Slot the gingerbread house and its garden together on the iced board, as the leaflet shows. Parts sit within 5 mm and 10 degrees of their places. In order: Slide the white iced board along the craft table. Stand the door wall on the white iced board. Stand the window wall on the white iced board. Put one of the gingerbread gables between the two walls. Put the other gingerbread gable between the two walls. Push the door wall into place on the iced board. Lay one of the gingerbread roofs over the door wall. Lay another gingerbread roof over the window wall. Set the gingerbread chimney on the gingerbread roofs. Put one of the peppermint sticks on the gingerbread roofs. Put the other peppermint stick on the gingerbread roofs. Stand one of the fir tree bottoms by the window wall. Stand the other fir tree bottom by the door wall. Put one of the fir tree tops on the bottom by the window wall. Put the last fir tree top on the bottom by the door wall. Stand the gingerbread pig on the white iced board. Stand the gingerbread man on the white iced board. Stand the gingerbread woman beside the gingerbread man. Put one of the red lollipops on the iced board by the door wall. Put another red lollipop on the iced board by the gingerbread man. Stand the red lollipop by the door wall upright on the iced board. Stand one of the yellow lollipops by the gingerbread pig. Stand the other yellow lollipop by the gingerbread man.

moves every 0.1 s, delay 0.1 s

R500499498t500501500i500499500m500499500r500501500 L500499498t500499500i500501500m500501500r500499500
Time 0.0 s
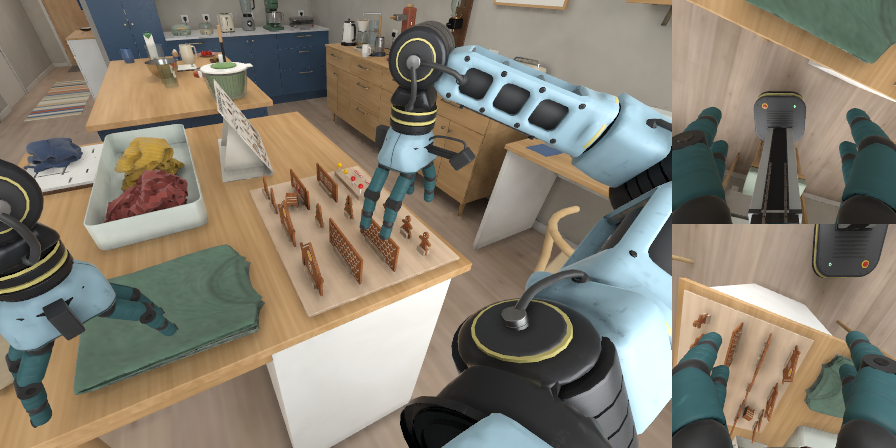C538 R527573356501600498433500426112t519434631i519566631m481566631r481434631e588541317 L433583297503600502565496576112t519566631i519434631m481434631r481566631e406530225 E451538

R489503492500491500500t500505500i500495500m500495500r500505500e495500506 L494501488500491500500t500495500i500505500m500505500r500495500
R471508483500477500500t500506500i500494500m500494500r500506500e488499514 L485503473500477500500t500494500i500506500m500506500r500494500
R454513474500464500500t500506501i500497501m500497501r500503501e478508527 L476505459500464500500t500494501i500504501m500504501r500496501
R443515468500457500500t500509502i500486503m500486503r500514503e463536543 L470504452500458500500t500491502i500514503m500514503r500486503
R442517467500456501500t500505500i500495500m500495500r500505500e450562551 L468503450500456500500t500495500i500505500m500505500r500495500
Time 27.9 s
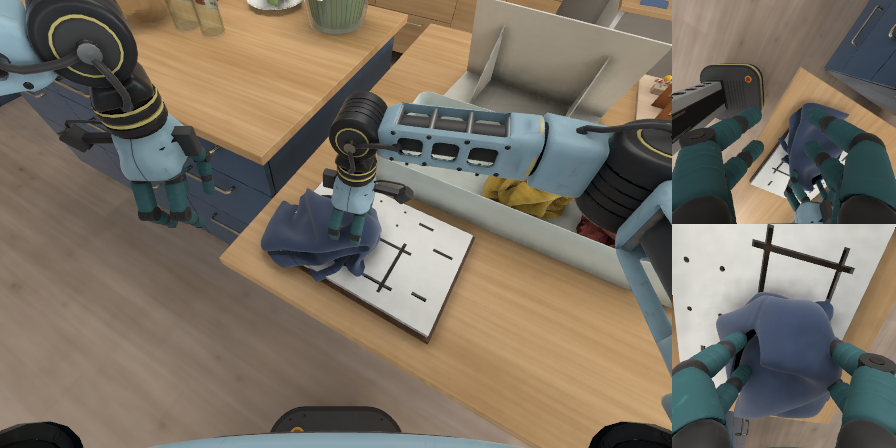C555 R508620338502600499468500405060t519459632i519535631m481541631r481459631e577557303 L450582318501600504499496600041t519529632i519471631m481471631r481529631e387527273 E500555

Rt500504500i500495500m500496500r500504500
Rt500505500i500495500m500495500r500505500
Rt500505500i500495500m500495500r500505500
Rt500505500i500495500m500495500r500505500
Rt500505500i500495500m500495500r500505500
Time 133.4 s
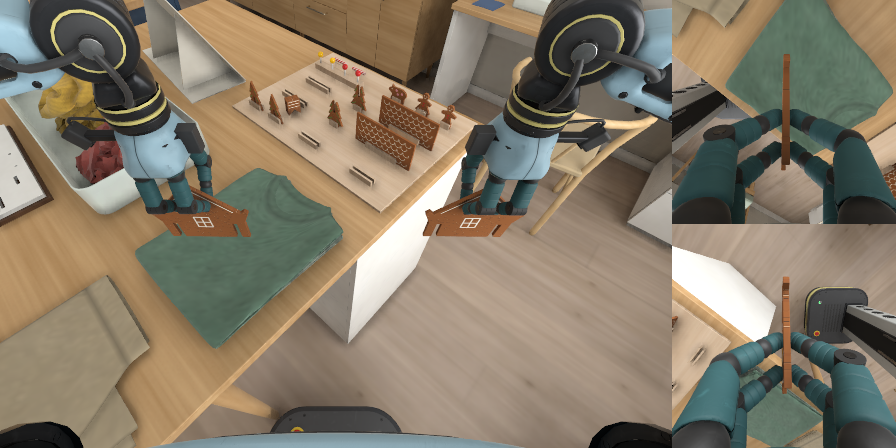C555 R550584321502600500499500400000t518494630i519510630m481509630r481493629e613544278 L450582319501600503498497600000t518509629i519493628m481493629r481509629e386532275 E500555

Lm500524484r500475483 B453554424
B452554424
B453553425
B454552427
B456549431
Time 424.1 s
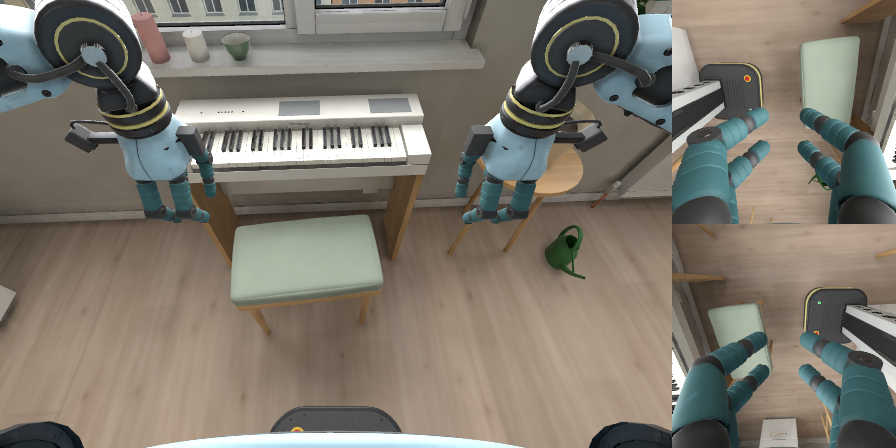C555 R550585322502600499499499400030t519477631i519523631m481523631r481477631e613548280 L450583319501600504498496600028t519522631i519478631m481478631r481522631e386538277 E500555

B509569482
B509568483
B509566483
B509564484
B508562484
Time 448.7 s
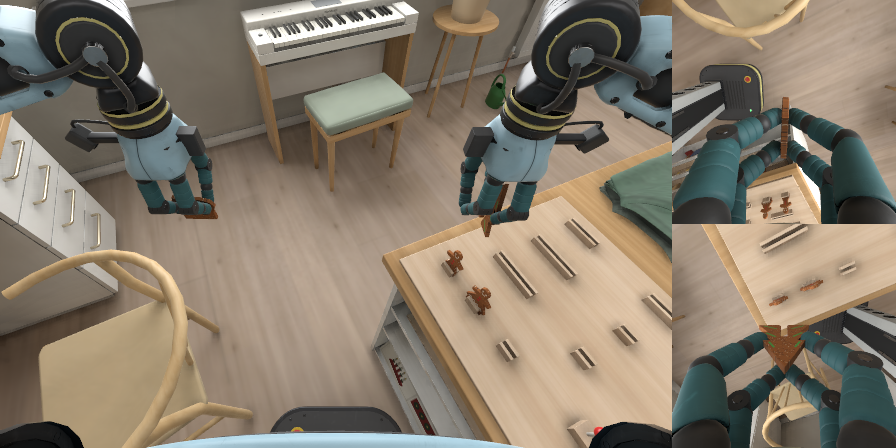C555 R550585321502600500498500400029t519478630i519523631m481507631r481496631e613549279 L450583319501600503498497600000t519509630i519492630m481491631r481508631e387539277 E500555

B513513554
B511511545
B508509535
B506506525
B503504514
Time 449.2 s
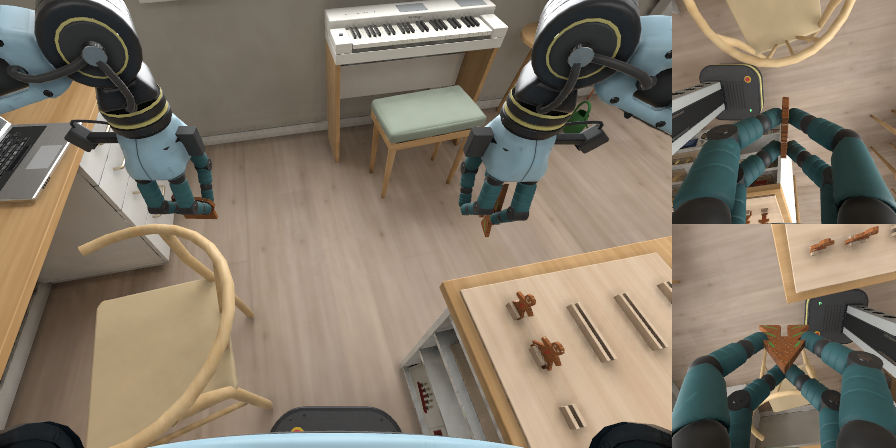C555 R550585321503600500498500400029t519478630i519523631m481507631r481496631e613549279 L450583319501600503498497600000t519509630i519492630m481491631r481508631e387539277 E500555

B501501507
B501498510
B504496521
B506495534
B508493546
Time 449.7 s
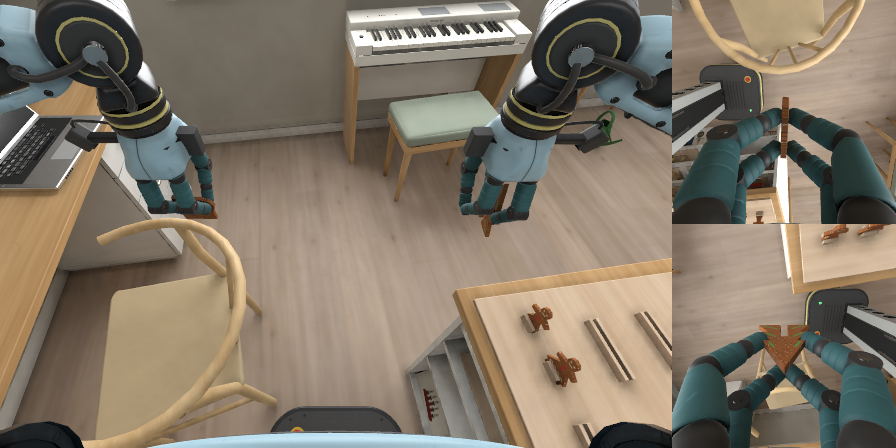C555 R550584321502600500498500400029t519478630i519523631m481507631r481496631e612549280 L450583320501600504498496600000t519509630i519492630m481491631r481508631e386539278 E500555

B509492556
B510491564
B511490570
B513489575
B513489578
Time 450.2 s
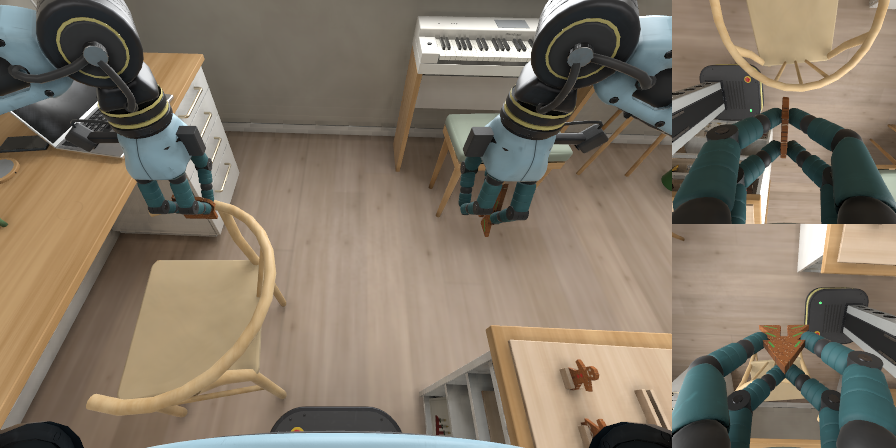C555 R550585321502600500498500400029t519478630i519523631m481507631r481496631e613549279 L450583319501600504498496600000t519509630i519492630m481491631r481508631e386539277 E500555

B513489579
B513489577
B512490573
B511491567
B510492559
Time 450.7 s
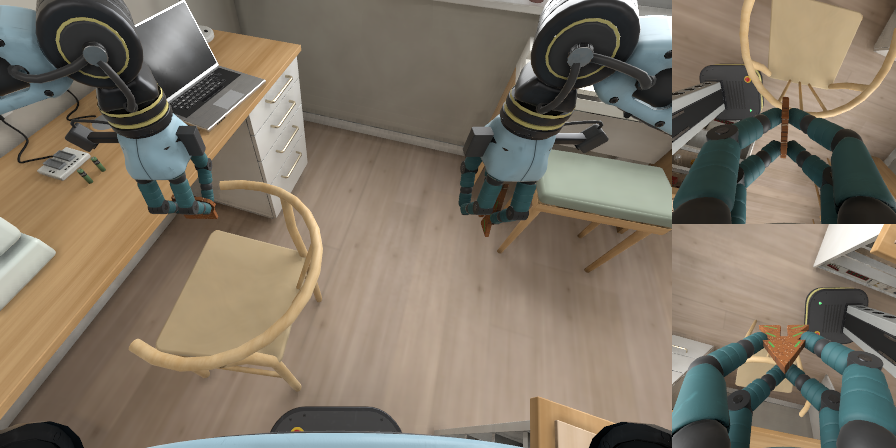C555 R550585321502600500498500400029t519478630i519523631m481507631r481496631e612549279 L450583319501600503498497600000t519509630i519493630m481491631r481508631e386539277 E500555

B508492549
B506494539
B504496527
B502498515
hold
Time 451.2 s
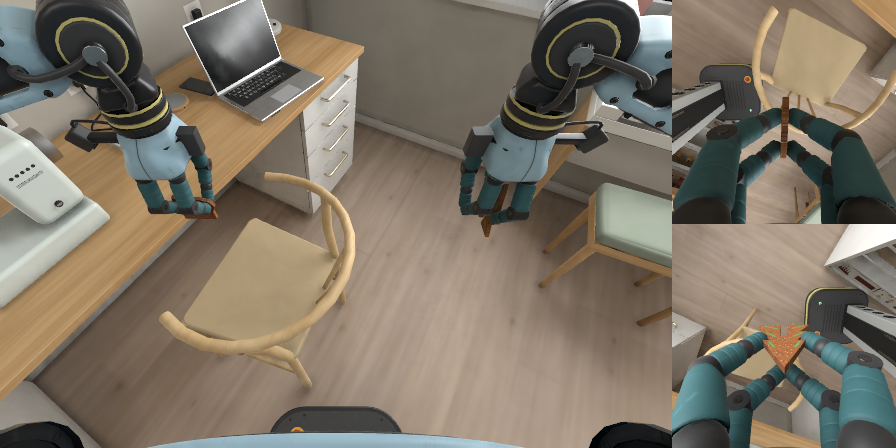C555 R550585321502600500498500400029t519478630i519523631m481507631r481496631e612549279 L450583319501600504498496600000t519509630i519493630m481491631r481508631e386539277 E500555

hold
hold
hold
hold
B503496500
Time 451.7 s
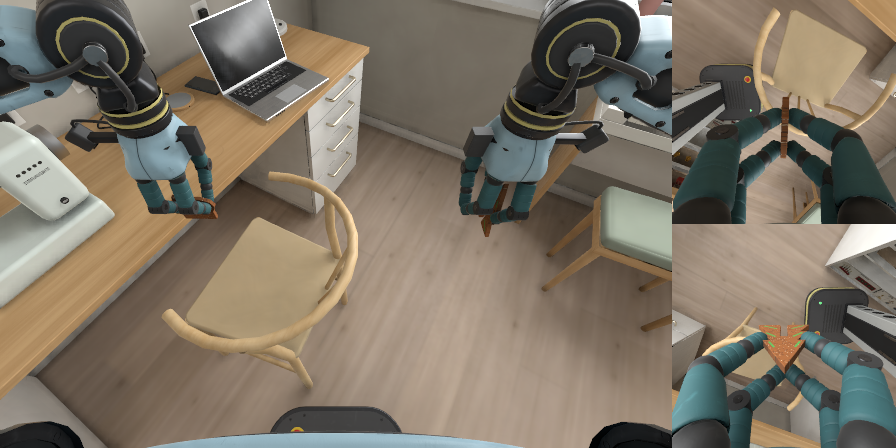C555 R550585321502600500498500400029t519478630i519523631m481507631r481496631e612549279 L450583320501600504498496600000t519509630i519493630m481491631r481508631e386539277 E500555

B510486500
B519475500
B525468500
B524468500
B517477500
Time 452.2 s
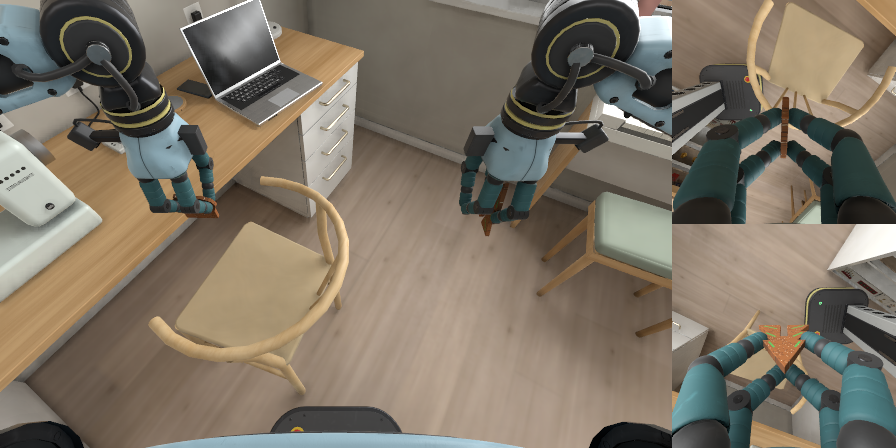C555 R550584322503600500498500400029t519478630i519523631m481507631r481496631e614549280 L451583320501600504498496600000t519509630i519493630m481491631r481508631e388539279 E500555

B508490500
B508495500
B515491500
B526485500
B536479500
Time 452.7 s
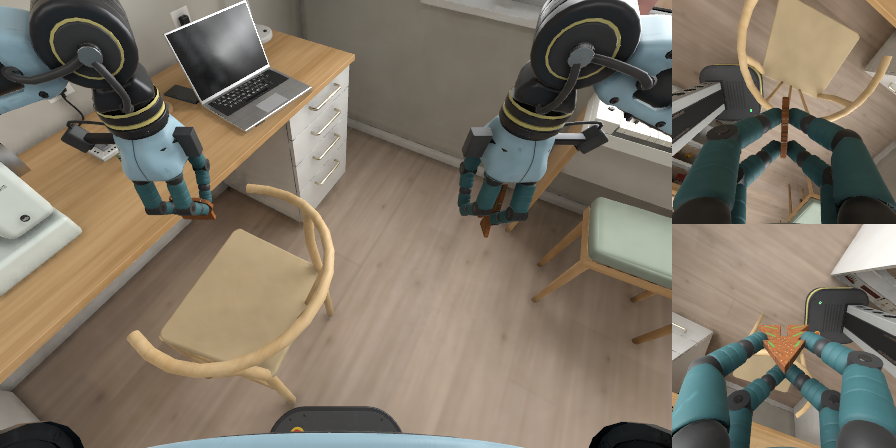C555 R550583322503600501499501400029t519478630i519523631m481507631r481496631e614549282 L450583320501600505498496600000t519509630i519492630m481491631r481508631e388539279 E500555

B544474500
B549470500
B552468500
B553468500
B552469500
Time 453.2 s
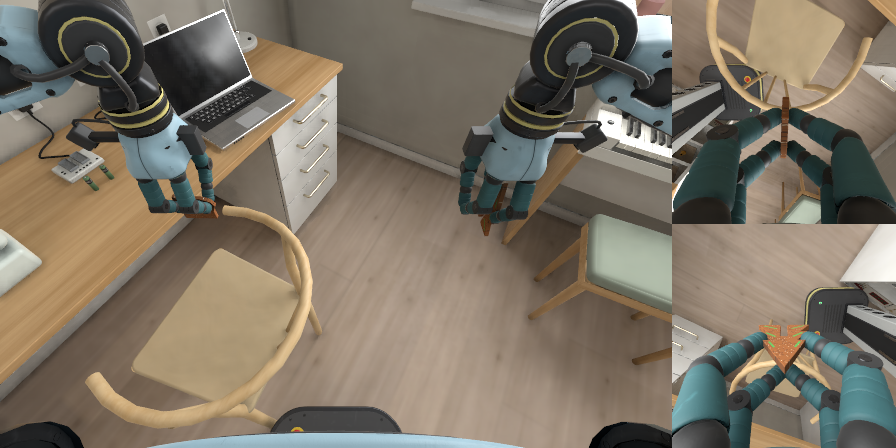C555 R549585321502600500499500400029t519478630i519523631m481507631r481496631e612549279 L450583320501600503498497600000t519509630i519492630m481491631r481508631e386539277 E500555

B549471500
B544474500
B537478500
B528484500
Ri500487496 B517490500
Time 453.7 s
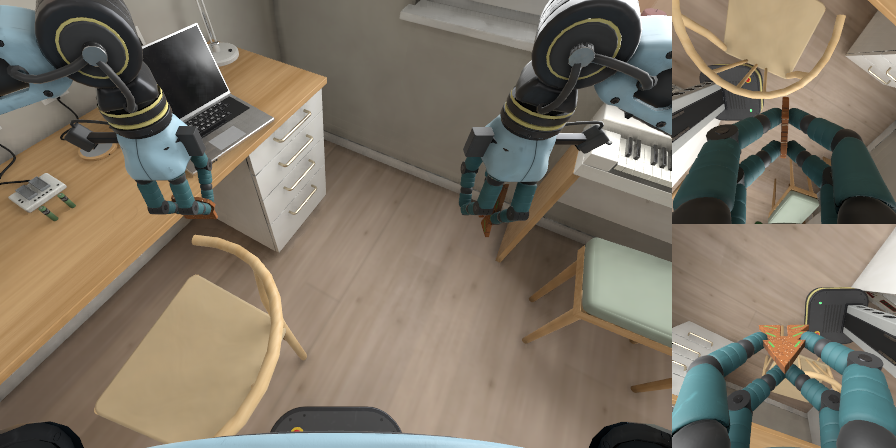C555 R549585321502600500498500400029t519478630i519523631m481507631r481496631e612549278 L450583319500600503499497600000t519509630i519493630m481491631r481508631e385538276 E500555

B507495500
B504495501
B507489501
B513481500
B518473500
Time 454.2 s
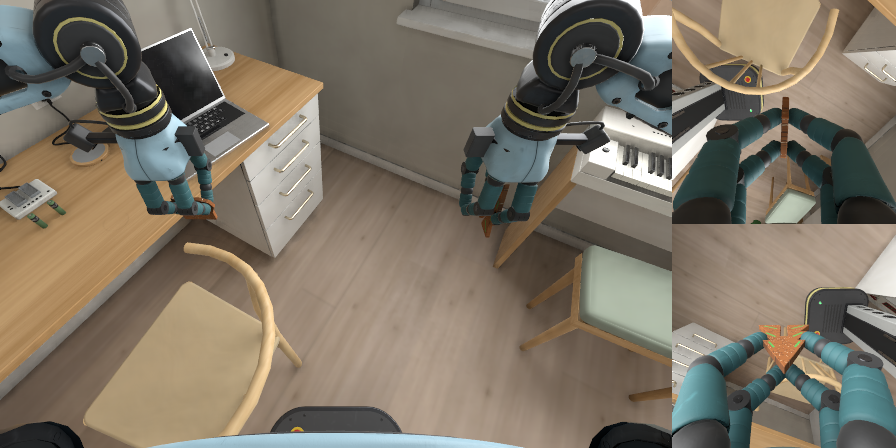C555 R550584321503600501499501400029t519478630i519523631m481507631r481496631e614549281 L450583320501600504498496600000t519509630i519492630m481491631r481508631e388539279 E500555

B523465500
B528459501
B532454501
B534449501
B536445501
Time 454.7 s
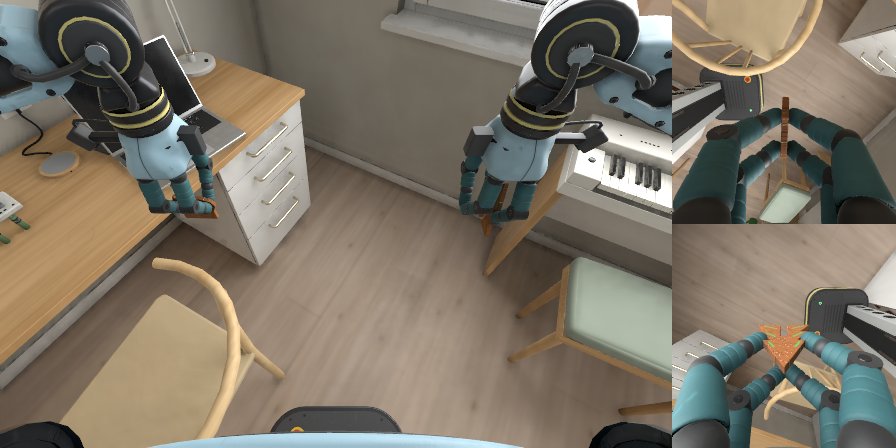C555 R550585322502600500498500400029t519478630i519523631m481507631r481496631e613549280 L450583320501600504498496600000t519509630i519492630m481491631r481508631e387539278 E500555

B538443501
B539442500
B539442500
B539443501
B537445501
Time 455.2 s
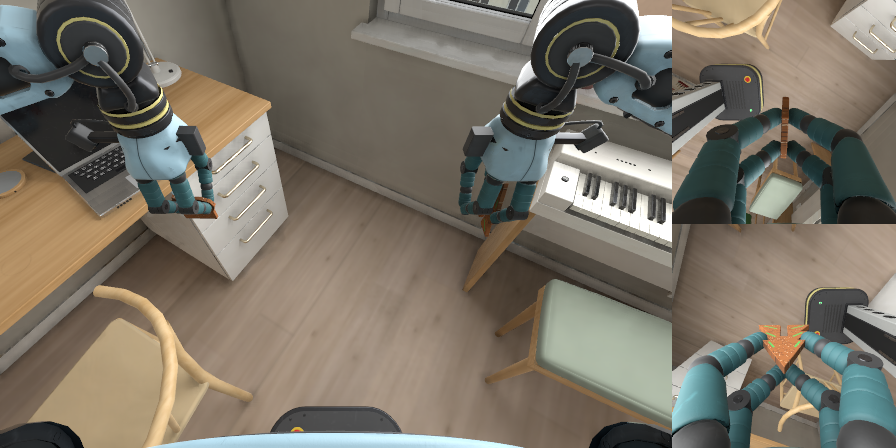C555 R549585321502600500498500400029t519478630i519523631m481507631r481496631e612549279 L450583320501600503498497600000t519509630i519492630m481491631r481508631e386539277 E500555

B534448501
B531453501
B528459500
B524465500
B519472500
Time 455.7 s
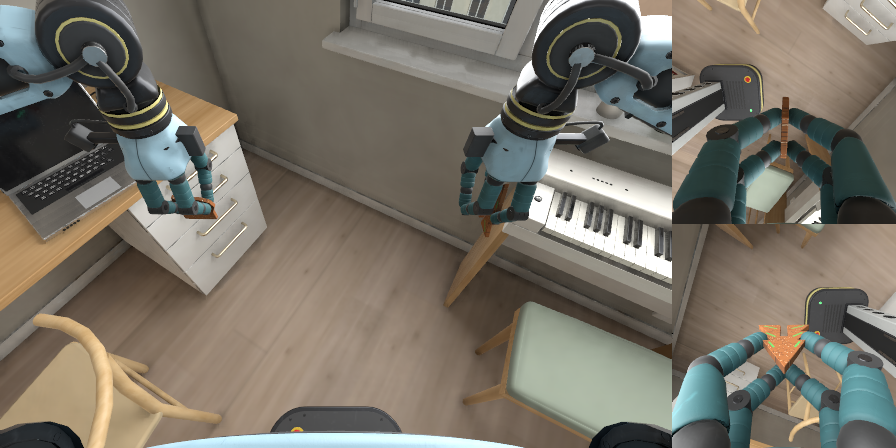C555 R549585321502600500498500400029t519478630i519523631m481507631r481496631e612549279 L450583319500600504498497600000t519509630i519492630m481491631r481508631e385539277 E500555

B513480501
B508489500
B503496500
B498498501
B494497503
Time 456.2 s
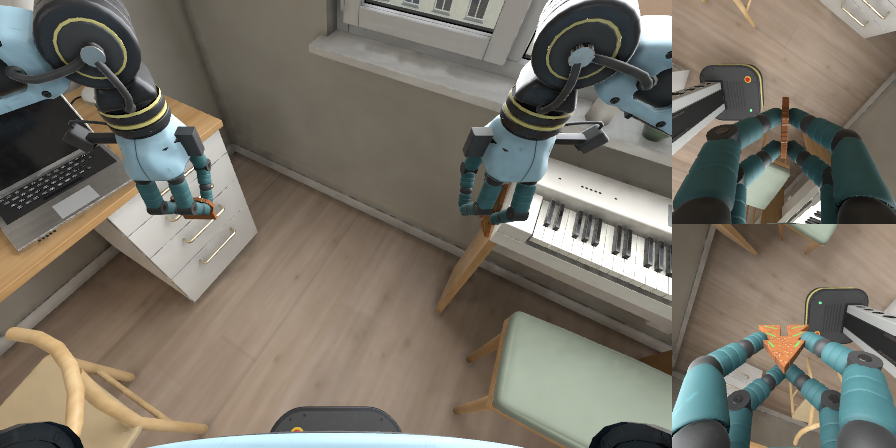C555 R549585321502600500498500400029t519478630i519523631m481507631r481496631e612549279 L450583319500600504498497600000t519509630i519492630m481491631r481508631e385539276 E500555

B491494504
B489492506
B486489508
B482487509
B479485511
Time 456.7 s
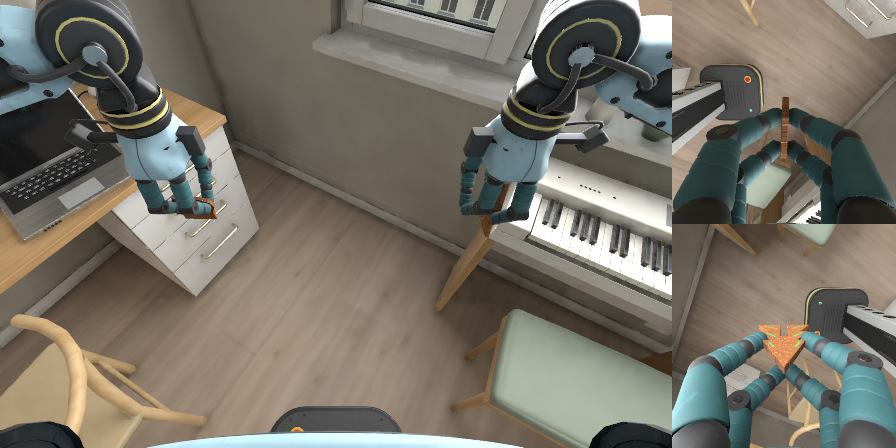C555 R550585321502600500498500400029t519478630i519523631m481507631r481496631e613549279 L450583319501600504498497600000t519509630i519492630m481491631r481508631e386539277 E500555

B476483512
B473480514
B470478515
B468476517
B465474518
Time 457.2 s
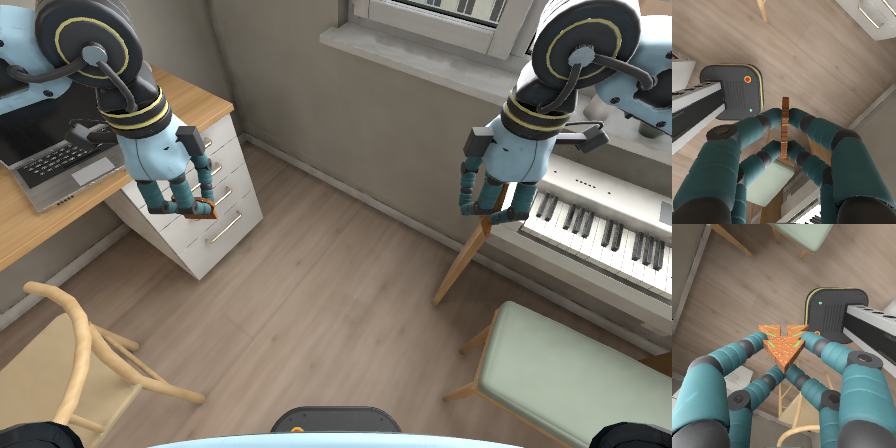C555 R550584321502600500498500400029t519478630i519523631m481507631r481496631e613549279 L450583319501600504498496600000t519509630i519492630m481491631r481508631e387539277 E500555

B462472519
B460470521
B458468522
B455467523
B453465524
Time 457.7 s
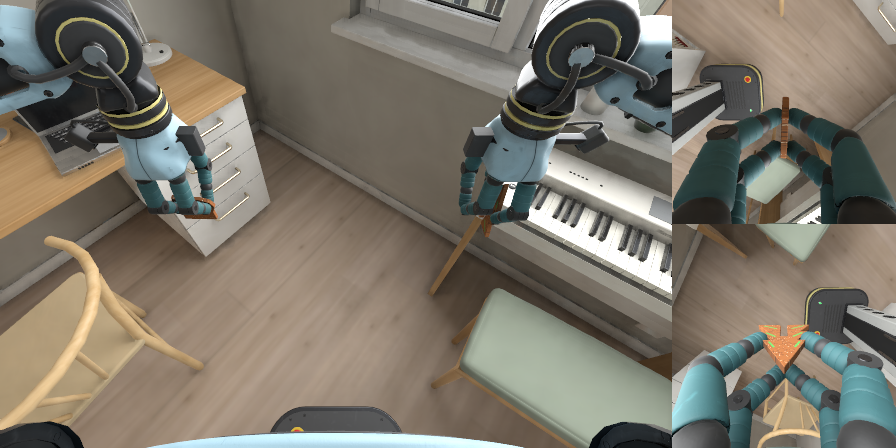C555 R550584321502600500498500400029t519478630i519523631m481507631r481496631e613549279 L450583319501600504498496600000t519509630i519492630m481491631r481508631e387539277 E500555

B451463526
B449462527
B448461527
B446459528
B444458529
